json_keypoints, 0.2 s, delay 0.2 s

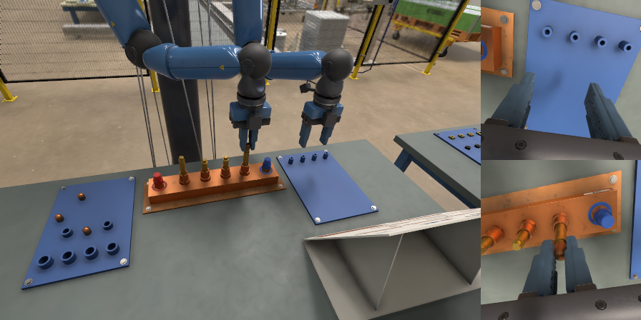R 410 157 141, 0 0 -100, -1 100 0, 15. L 407 367 124, 1 0 -100, -1 100 0, 60. Base. Camera 912 -15 539, -72 22 -65, 25 97 5
{"right": {"points": [410.0, 156.8, 260.8, 410.2, 139.6, 140.7, 409.8, 174.7, 140.8]}, "left": {"points": [406.6, 366.8, 243.9, 406.8, 406.8, 123.9, 407.8, 326.9, 123.9]}, "base": [0.0, 0.0, 0.000]}

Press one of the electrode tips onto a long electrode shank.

{"right": {"points": [409.8, 156.8, 244.8, 409.9, 143.7, 124.8, 409.6, 170.4, 124.8]}, "left": {"points": [406.7, 366.4, 244.0, 406.9, 406.5, 124.0, 407.8, 326.6, 124.0]}}
